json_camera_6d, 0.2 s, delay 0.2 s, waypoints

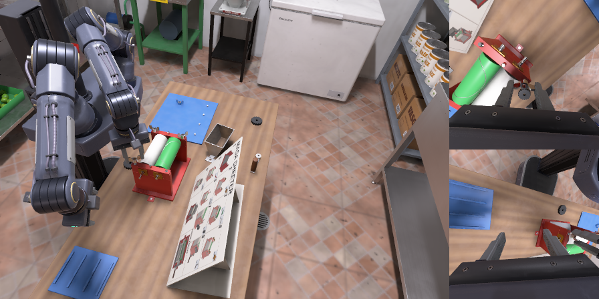R -365 159 804, -11 30 95, -3 -95 30, 72. L -301 25 978, -8 67 74, -91 25 -33, 39. Base. Camera 933, 8 -67 -73
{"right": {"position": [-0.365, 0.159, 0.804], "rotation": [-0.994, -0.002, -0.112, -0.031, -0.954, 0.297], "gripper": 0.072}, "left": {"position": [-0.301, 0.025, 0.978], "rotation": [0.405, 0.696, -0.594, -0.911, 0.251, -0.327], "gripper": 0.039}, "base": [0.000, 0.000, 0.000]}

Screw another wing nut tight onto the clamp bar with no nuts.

{"right": {"position": [-0.365, 0.158, 0.804], "rotation": [-0.994, -0.005, -0.109, -0.028, -0.952, 0.304], "gripper": 0.072}, "left": {"position": [-0.304, 0.027, 0.981], "rotation": [0.403, 0.695, -0.595, -0.912, 0.249, -0.327], "gripper": 0.028}, "base": [0.000, 0.000, 0.000]}
